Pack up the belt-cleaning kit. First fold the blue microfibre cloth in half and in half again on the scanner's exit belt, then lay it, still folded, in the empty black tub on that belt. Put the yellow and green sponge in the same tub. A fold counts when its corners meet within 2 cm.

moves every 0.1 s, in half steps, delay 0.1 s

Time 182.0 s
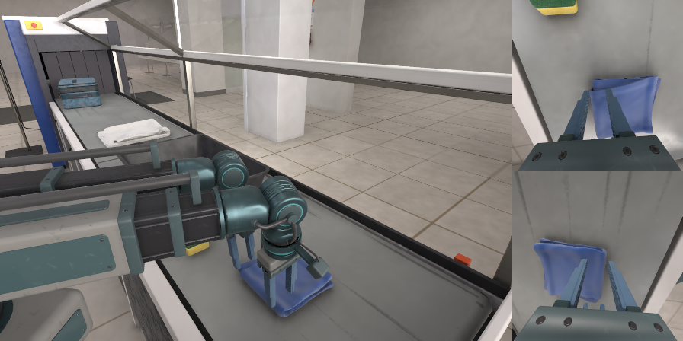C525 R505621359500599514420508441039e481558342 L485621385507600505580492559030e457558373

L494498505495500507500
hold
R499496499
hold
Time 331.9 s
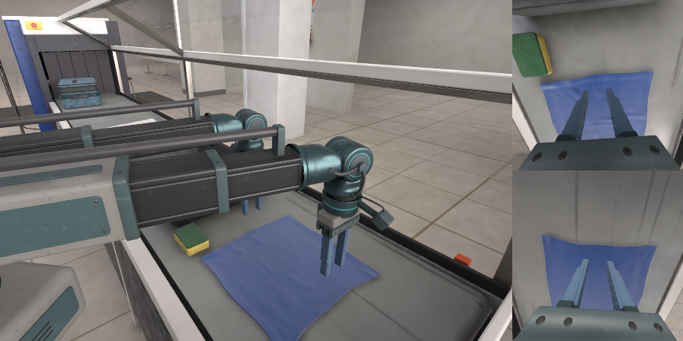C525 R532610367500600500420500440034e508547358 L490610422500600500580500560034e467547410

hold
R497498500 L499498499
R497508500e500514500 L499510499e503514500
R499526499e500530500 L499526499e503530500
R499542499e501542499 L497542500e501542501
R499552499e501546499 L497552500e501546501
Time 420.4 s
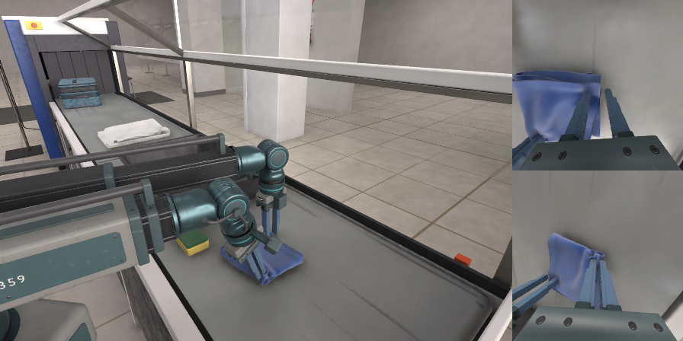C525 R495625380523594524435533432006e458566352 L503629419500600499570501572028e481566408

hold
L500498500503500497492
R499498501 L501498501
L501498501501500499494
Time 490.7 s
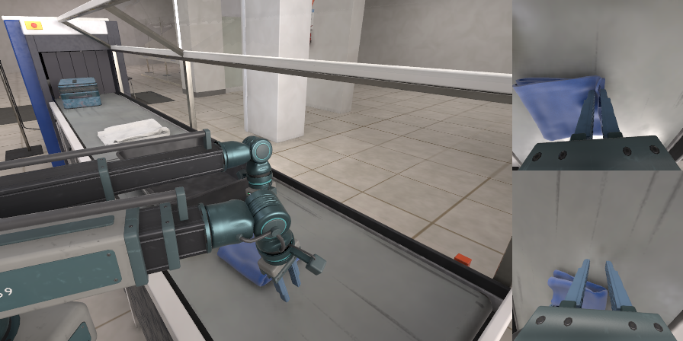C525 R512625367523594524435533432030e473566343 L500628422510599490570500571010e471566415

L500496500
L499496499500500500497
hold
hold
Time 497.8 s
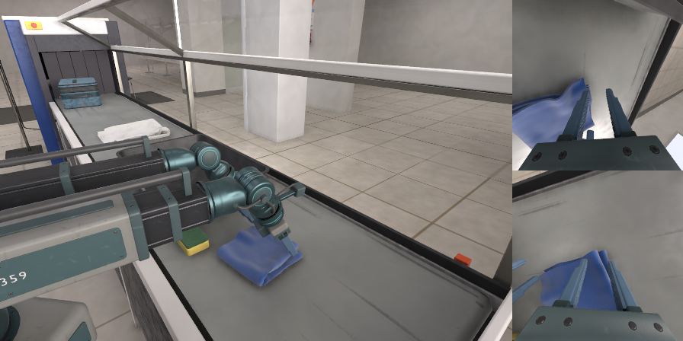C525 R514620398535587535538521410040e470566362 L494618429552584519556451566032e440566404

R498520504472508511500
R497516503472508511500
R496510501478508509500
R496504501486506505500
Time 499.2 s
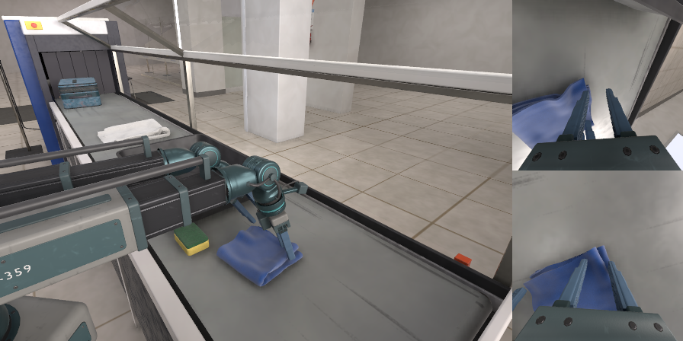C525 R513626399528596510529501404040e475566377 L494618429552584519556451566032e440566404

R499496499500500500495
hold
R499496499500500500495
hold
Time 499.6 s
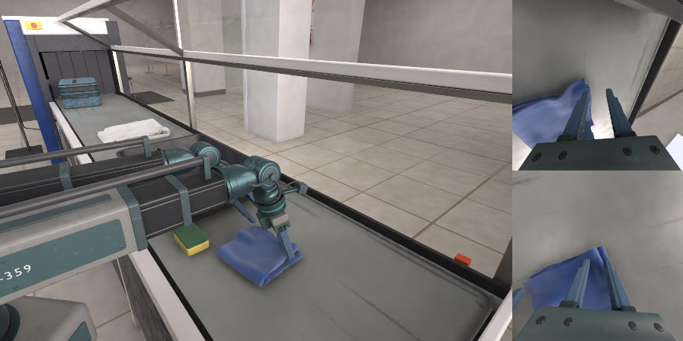C525 R513626399528596510529501404030e476566377 L494618429552584519556451566032e440566404

R499496499500500500495
hold
R497496500500500500495
hold
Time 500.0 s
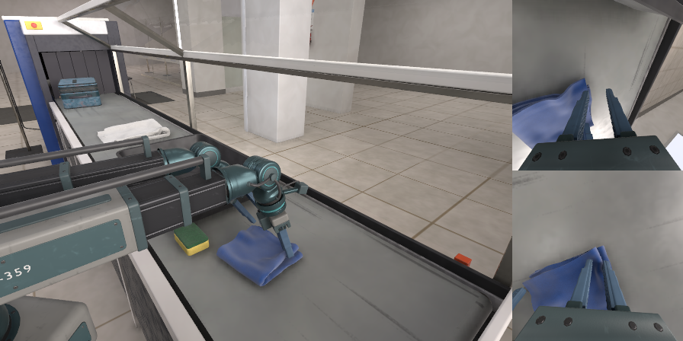C525 R513626399528596510529501404020e476566377 L494618429552584519556451566032e440566404

R499496499500500500495
hold
R499496499501500499497
hold
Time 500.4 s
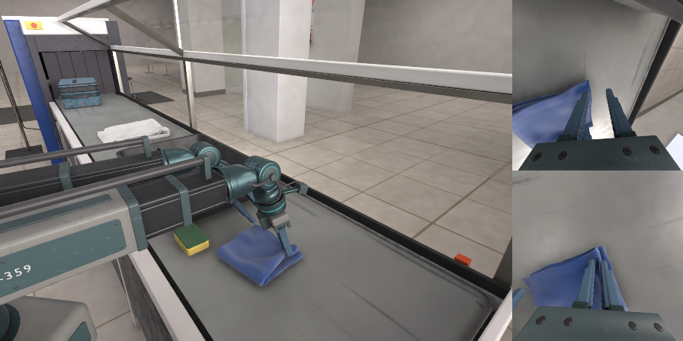C525 R513626399528596510529501404010e476566377 L494618429552584519556451566032e440566404

R497496500500500500497
hold
hold
R499496499
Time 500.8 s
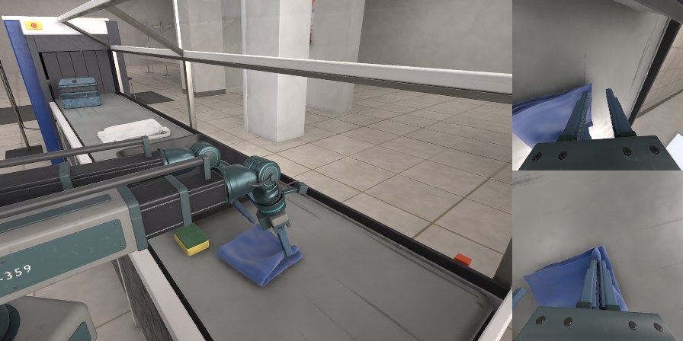C525 R513626399528596510529501404004e476566377 L494618429552584519556451566032e440566404

hold
R499496499500500500505
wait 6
R489492491502500496500
R481490485502500493500
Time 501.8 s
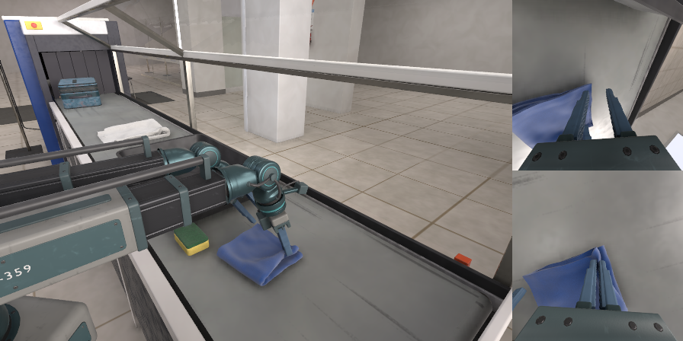C525 R513626399528596510529501404004e476566377 L494618429552584519556451566032e440566404

R482492486
R495496494501500499500
hold
hold
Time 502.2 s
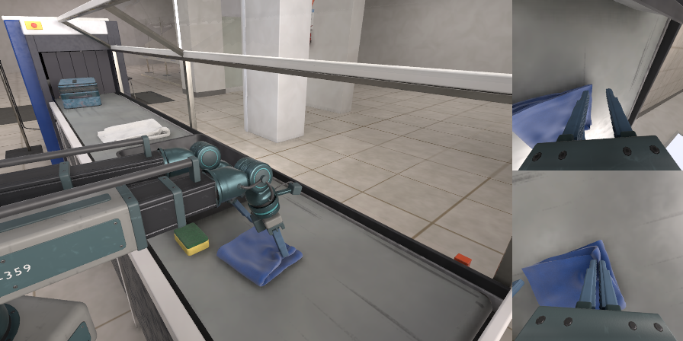C525 R511625397530595511529502404004e471565374 L494618429551584519556451566032e440565404

hold
R507498507499500501500
R515498514
R512498511499500501500
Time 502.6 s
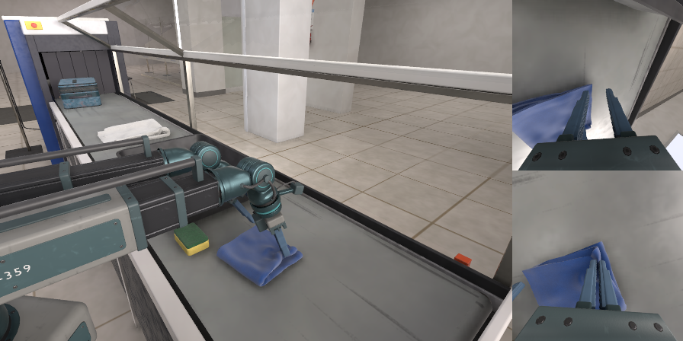C525 R513625398530595510529501404004e474565376 L494618429551584519556451566032e440565404

hold
hold
hold
R499496501500500500531
hold
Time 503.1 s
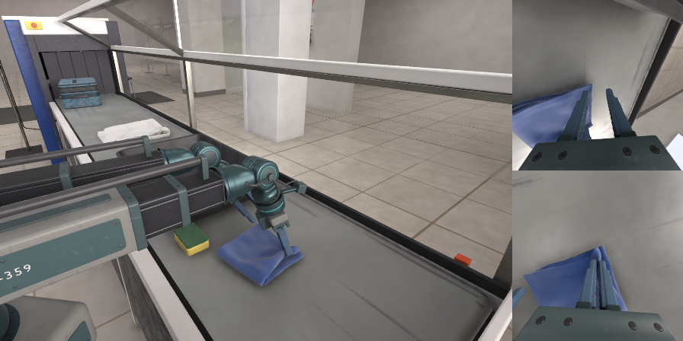C525 R513625399529595510529501404004e475565377 L494618429551584519556451566032e440565404

R499496499
hold
hold
hold
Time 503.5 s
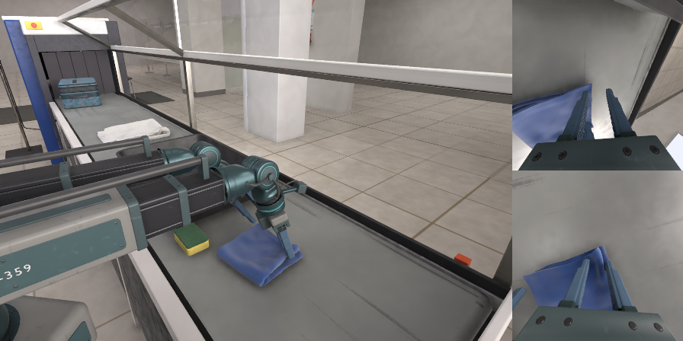C525 R513625399529595510529501404035e475565377 L494618429551584519556451566032e440565404

hold
hold
R499486499509502489500
R500476497520502480500
R498470494527504479500
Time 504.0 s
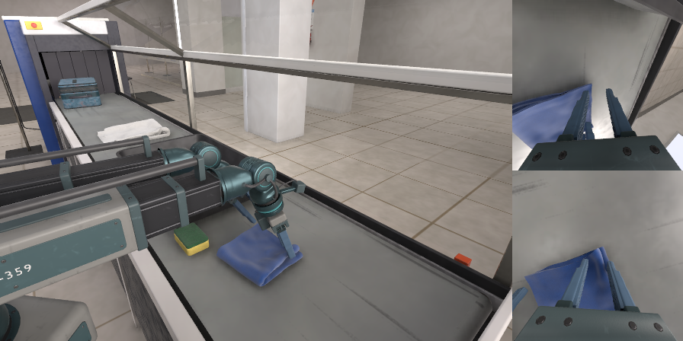C525 R513624399534593514529504404035e473565376 L494618429551584519556451566032e440565404

R495472491529508485500
R486478475527512495500
R478484460525512502500
R478488463518510503500
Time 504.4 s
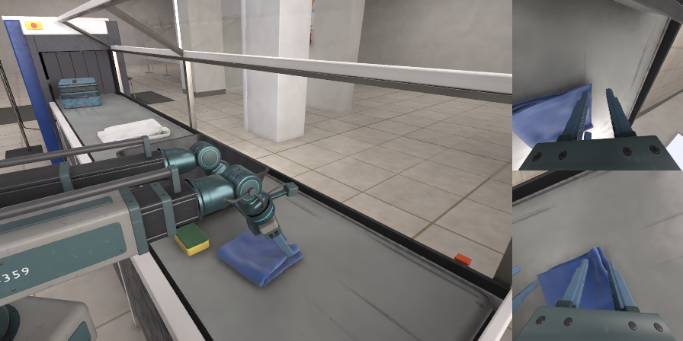C525 R512620395542586529523521405035e465565364 L494618429551584519556451566032e440565404

R482492473511506504500
R491496487
R496498496501502501500
hold
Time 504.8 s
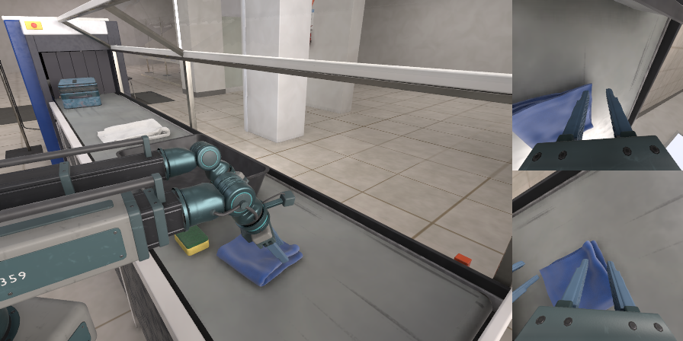C525 R509619391542584534519528406035e461565356 L494618429551584519556451566032e440565404

hold
R499496499
hold
R495500497505500506500
R486504496512502519500
R479506494517504528500
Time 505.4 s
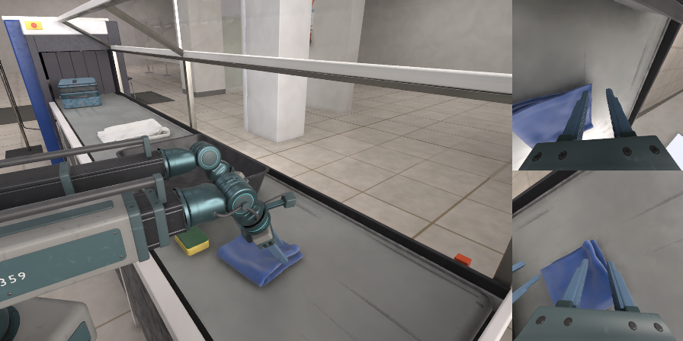C525 R508619390539585535517531407035e462565355 L494618429551584519556451566032e440565404

R478506496517506531500
R478504493514506533500
R476502494512506535500
R476498494512506535500
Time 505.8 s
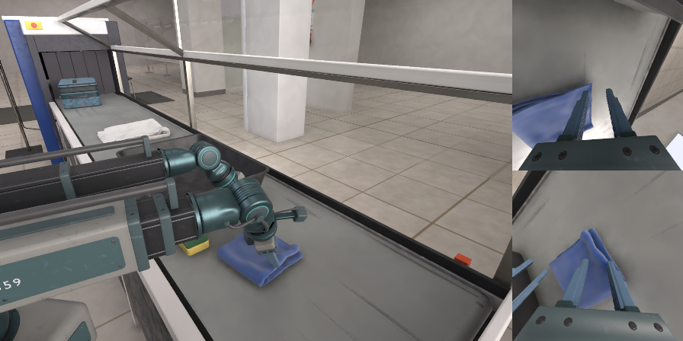C525 R504621389519588544504544410035e468565351 L494618429551584519556451566032e440565404

R476496494509508535500
R476496494506508537500
R475494493505508536500
R475492493501508534500
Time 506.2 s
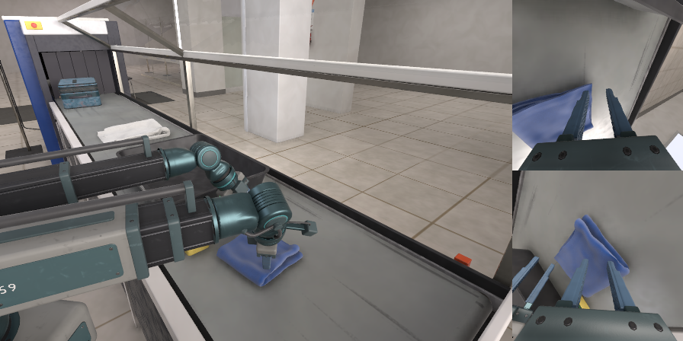C525 R498620388496587549484548414035e477565348 L494618429551584519556451566032e440565404

R475494493496508535500
R476498494489508533500
R478500493484508533500
R476500494480506531500
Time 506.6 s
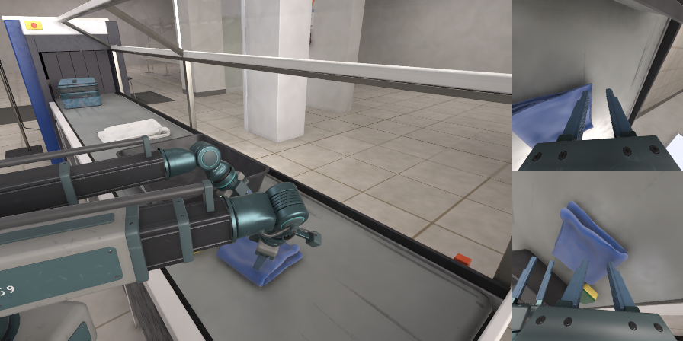C525 R494620387480587545470538413035e482565348 L494618429551584519556451566032e440565404

R479500494477506528500
R479498494476504527500
R482496495474504525500
R486500496472502517500
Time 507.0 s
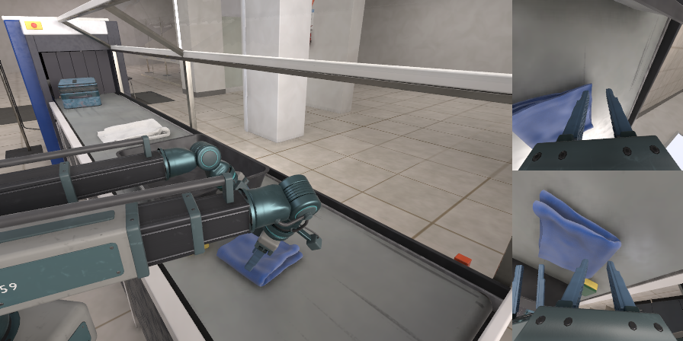C525 R489621386461587529459512409035e490565357 L494618429551584519556451566032e440565404

R492510497470500502500
R493518498475498487500
R496522498482498473500
R499520499488500471500
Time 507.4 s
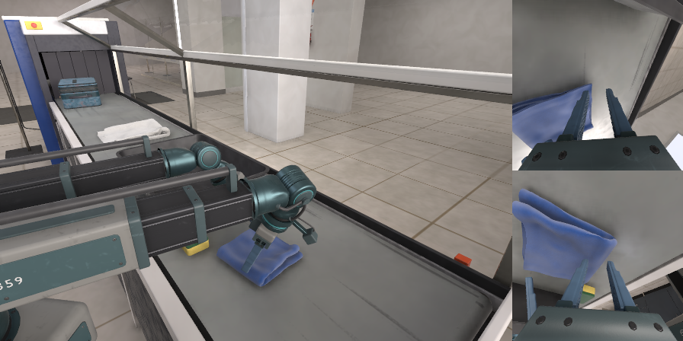C525 R488624386465593514460498408035e489565364 L494618429551584519556451566032e440565404

R499512499494500476500
R500506500498500486500
R499500499499500493500
hold
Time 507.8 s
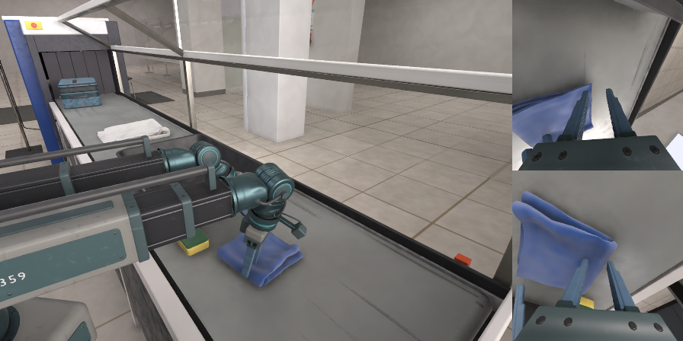C525 R488627386479597509460500409035e480565366 L494618429551584519556451566032e440565404

hold
hold
R500496500500500500495
hold
hold
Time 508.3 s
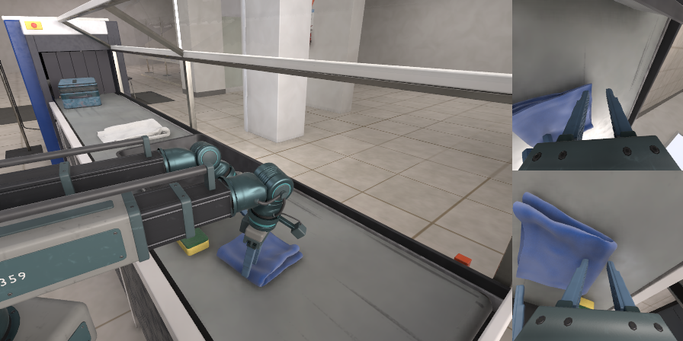C525 R489627386479597509460500409035e480565366 L494618429551584519556451566032e440565404

R497496500501500499495
hold
R497496497500500500495
hold
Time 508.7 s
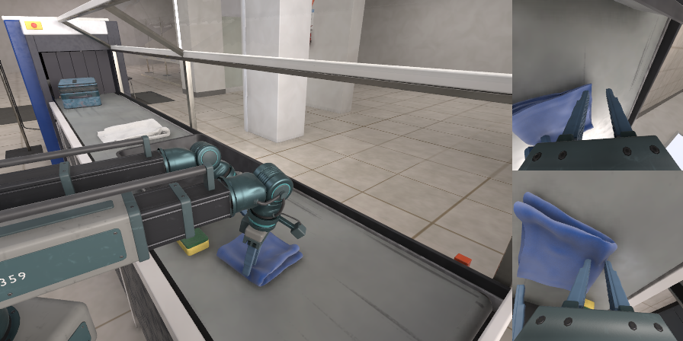C525 R488627386480597510460501409021e479565366 L494618429551584519556451566032e440565404

R499496499500500500495
hold
R497496500500500500495
hold
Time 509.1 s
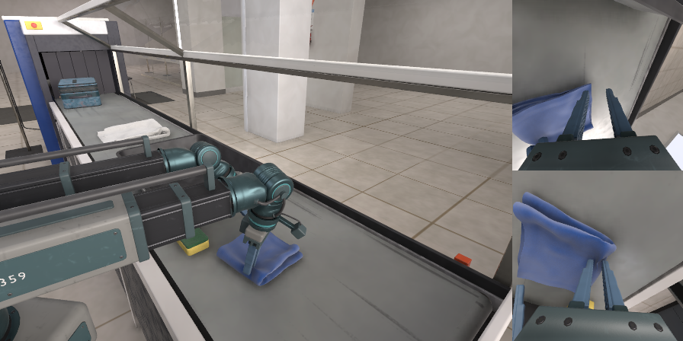C525 R488627385479597510460500409011e479565366 L494618429551584519556451566032e440565404

R499498499500500500497
hold
R499498499500500500497
hold
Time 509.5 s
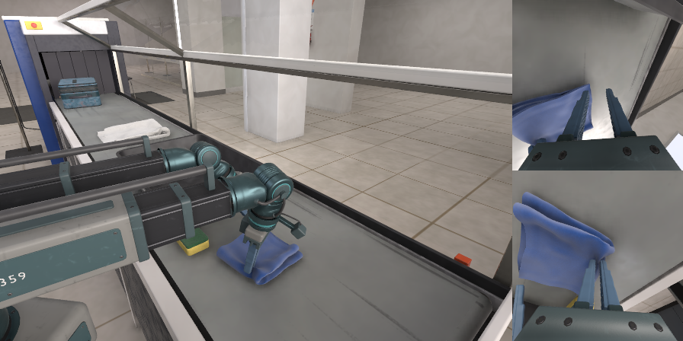C525 R488627385479597509460500409005e479565366 L494618429551584519556451566032e440565404

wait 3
R497496497500500500513
R495496494501500501500
hold
hold
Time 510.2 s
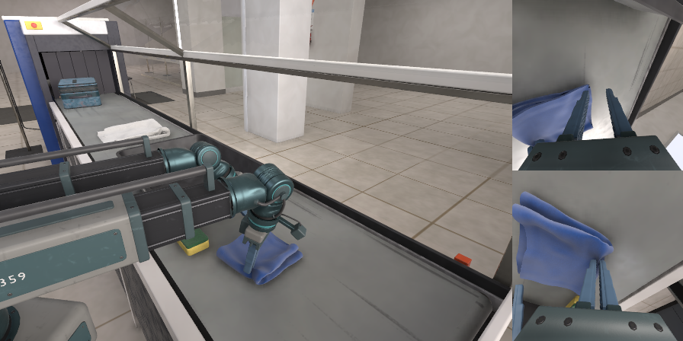C525 R488627385479597510459500409005e479565365 L494618429551584519556451566032e440565404

hold
hold
hold
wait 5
R496488498505500514500
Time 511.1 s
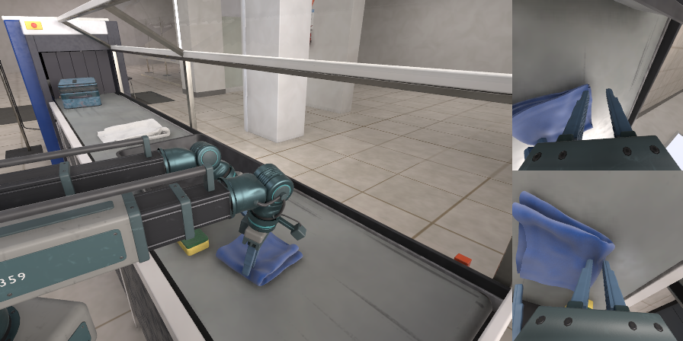C525 R488627385479597510460500409018e479565365 L494618429551584519556451566032e440565404

R495478497511500528500
R496470498515500532500
R493466501515500532500
R491468502513500526500
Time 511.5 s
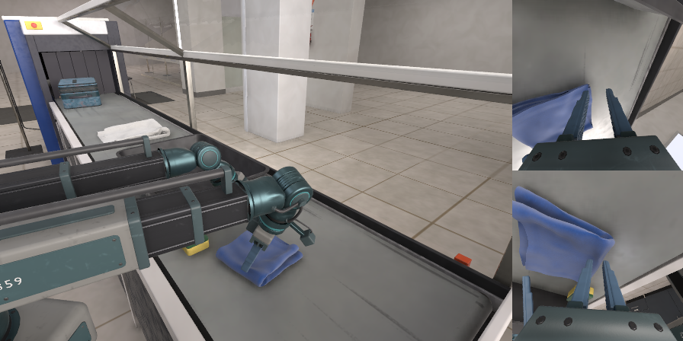C525 R487622385461590518459500409018e487565362 L494618429551584519556451566032e440565404

R493474504510500518500
R496484501505500509500
R497492500
hold
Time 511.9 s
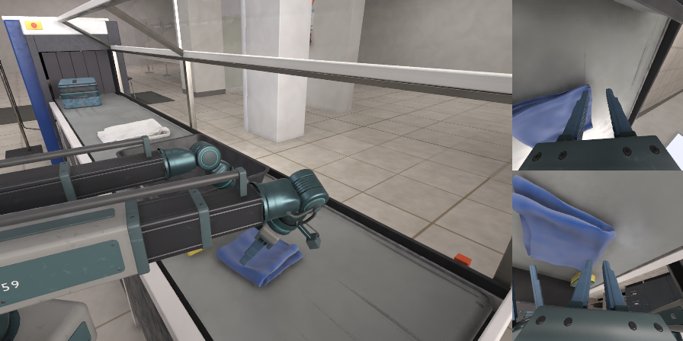C525 R486619385451584522459501409018e494565360 L494618429551584519556451566032e440565404

hold
R516498512499512499540 L494504484486504502538
R534500526499522499540 L490512471470508505500
R543500531496526498540 L489512467464510508500
R543500531496526498540 L491506465464510508500
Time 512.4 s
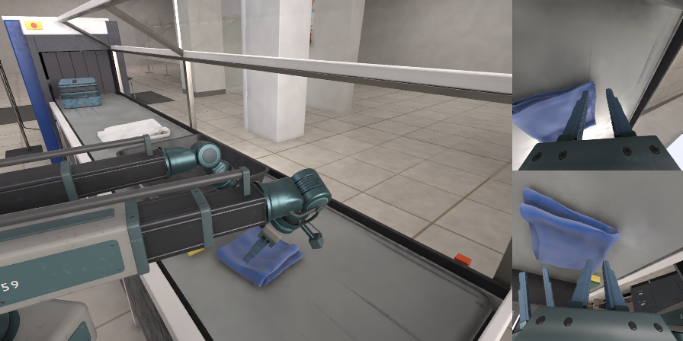C525 R491619389454585526450500413025e497565362 L493620425549587505560462570032e441565409

R542502532497526497538 L488500462463510509500
R542504530498526494500 L488498462464510511500
R542510524492522488500 L488504462473508518500
R539518517488516481500 L489514464488506526500
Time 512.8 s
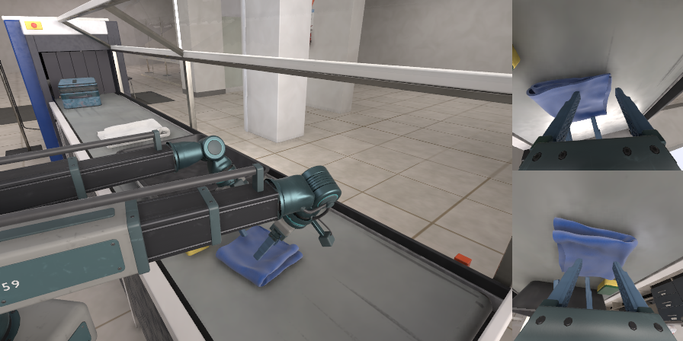C525 R500620395461587531436499423058e501565364 L491621418544588481566483573070e443565415

R525522507483508478500 L492520475499504533500
R511520501480504478500 L494520487508502533500
R503514500484502482500 L498516494511502525500
R499508499488500487500 L497508497513500515500
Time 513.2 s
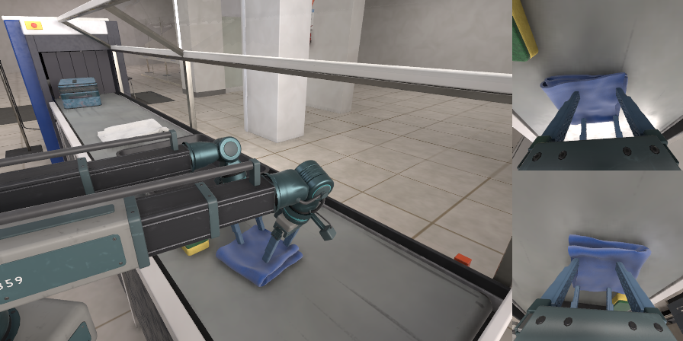C525 R506625397476594523430500428070e498565370 L490625413523595478570500571070e454565413

L497502500
R499496499499500499497 L497498500504500502500
R499496499500500500509
hold
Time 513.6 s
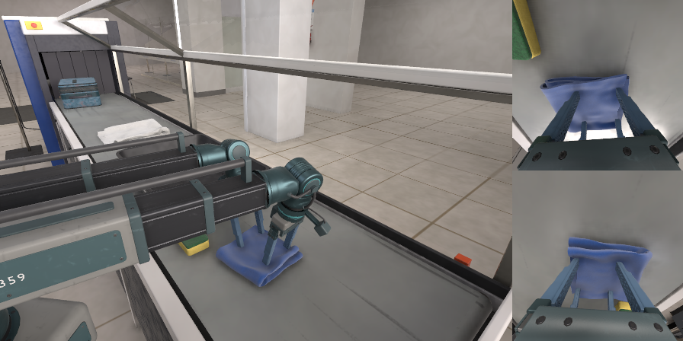C525 R506626397482597518430500428070e495565373 L489627413516597484570500571070e457565410

hold
hold
hold
hold
R497500500493500493500 L499500499507500505500
